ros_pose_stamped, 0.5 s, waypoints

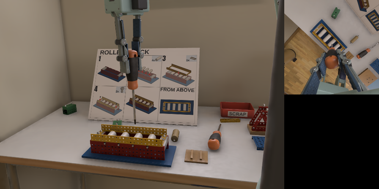R 421 172 261, 4 -2 -100, 57 -82 4, 31. Base. Camera -208 274 347, 95 -19 -26, -21 -98 -3
pose: {position: {x: 0.4210, y: 0.1717, z: 0.2605}, orientation: {x: 0.953, y: 0.301, z: 0.017, w: 0.018}}
gripper: {position: 0.0308}
base: {forward: 0.0000, left: 0.0000, turn_left: 0.000}

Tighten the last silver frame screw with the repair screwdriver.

pose: {position: {x: 0.4390, y: 0.2091, z: 0.2604}, orientation: {x: 0.717, y: 0.697, z: 0.009, w: 0.023}}
gripper: {position: 0.0216}
base: {forward: -0.0001, left: 0.0002, turn_left: 0.000}
